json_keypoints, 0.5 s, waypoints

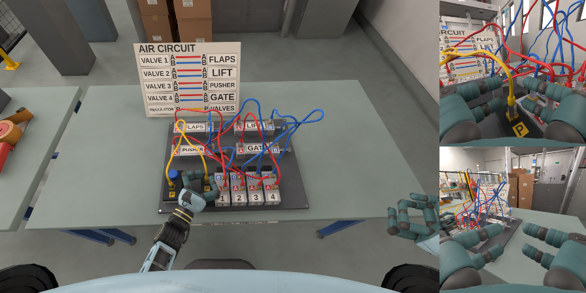R 285 -427 1057, 89 45 -10, 45 -89 -1, 26, tips 19 -21 109, 19 21 109, -19 21 109, -19 -21 109. L 413 35 927, 88 -48 5, -47 -88 -5, 26, tips 19 21 109, 19 -21 109, -19 -22 109, -19 21 109. Base. Head 0 57. Camera 121 -3 1540, 54 0 -84, 0 -100 0
{"right": {"points": [178.1, -480.9, 1068.5, 274.5, -406.6, 1057.1, 295.1, -447.5, 1056.8], "thumb": [18.6, -21.1, 109.1], "index": [18.6, 20.8, 109.2], "middle": [-18.6, 21.5, 109.2], "ring": [-18.6, -21.3, 109.1]}, "left": {"points": [307.7, 92.2, 920.7, 402.3, 15.1, 925.9, 423.9, 55.3, 928.0], "thumb": [18.6, 21.0, 109.4], "index": [18.6, -20.9, 108.8], "middle": [-18.6, -22.0, 109.3], "ring": [-18.6, 21.2, 109.3]}, "base": [0.0, 0.0, 0.000], "head": [0.000, 0.997]}

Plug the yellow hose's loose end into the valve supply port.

{"right": {"points": [178.0, -480.7, 1068.2, 274.4, -406.6, 1056.9, 294.9, -447.3, 1056.7], "index": [18.6, 20.1, 108.8], "middle": [-18.6, 21.3, 109.1], "ring": [-18.6, -21.4, 109.1]}, "left": {"points": [242.8, 111.7, 929.3, 337.4, 34.4, 934.6, 359.1, 74.8, 936.7], "thumb": [18.6, 20.9, 109.4], "index": [18.6, -21.2, 108.9], "middle": [-18.6, -21.2, 109.7], "ring": [-18.6, 20.9, 109.5]}, "base": [0.0, 0.1, 0.000], "head": [-0.002, 0.996]}
